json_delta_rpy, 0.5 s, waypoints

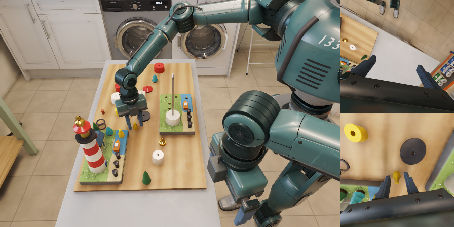R 556 -220 885, -2 14 -99, -99 -10 1, 36. L 420 240 1149, 0 0 -100, 0 100 0, 110. Base. Camera 582 422 1595, -18 -67 -72, -96 27 -1

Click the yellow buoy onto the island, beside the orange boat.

{"right": {"position": {"x": 0.7, "y": 0.4, "z": -7.6}, "rotation": {"roll": 0.3, "pitch": -0.1, "yaw": 0.0}, "grip": 0.00}, "left": {"rotation": {"roll": 0.0, "pitch": 0.1, "yaw": 0.0}}, "base": {"forward": -0.1, "left": -0.1, "turn_left": 0.0}}
